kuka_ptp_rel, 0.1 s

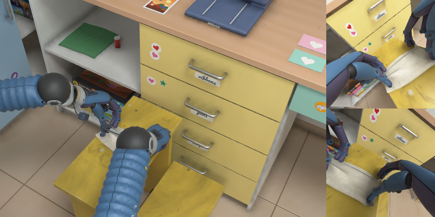R joints 39 7 -71 83 23 -50 41, 598 275 517, -10 23 -97, 82 57 5, 66, tips 15 0 143, 24 81 142, 6 81 142, -9 31 71. L joints -15 22 1 118 1 -61 53, 502 389 517, 17 -18 -97, -82 -57 -4, 30, tips 16 -18 144, 24 -62 142, 6 -63 142, -9 -32 69. Torso joints 322. Camera 457 -385 1448, 18 65 -74, 97 -24 3

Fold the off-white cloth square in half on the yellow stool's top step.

R: GRIP(67.9)
L: GRIP(29.4)
